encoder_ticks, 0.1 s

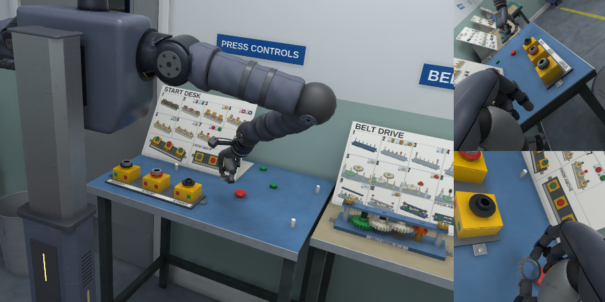R joints 3 83 -49 127 40 -24 18, 330 -277 96, 0 -1 -100, 73 68 -1, 16, tips 17 25 107, 17 67 108, 7 45 62, -10 42 56, -22 42 51. L joints 32 72 -48 86 129 -81 -102, 398 359 171, -5 -26 -97, 16 95 -26, 19, tips 15 -23 125, 15 -70 125, 6 -43 74, -10 -41 66, -22 -39 59. Torso joints 789. Camera -843 -676 700, 88 30 -38, 36 -93 8
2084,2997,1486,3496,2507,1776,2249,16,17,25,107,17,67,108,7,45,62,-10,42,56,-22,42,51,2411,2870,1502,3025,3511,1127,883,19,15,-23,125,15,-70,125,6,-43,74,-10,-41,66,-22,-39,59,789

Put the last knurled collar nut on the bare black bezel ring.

2169,2966,1431,3477,2739,1756,1929,1,17,33,103,19,56,103,7,44,63,-10,42,56,-21,42,51,2411,2870,1502,3024,3511,1127,883,19,15,-23,125,15,-70,125,6,-43,74,-10,-40,65,-21,-39,59,789
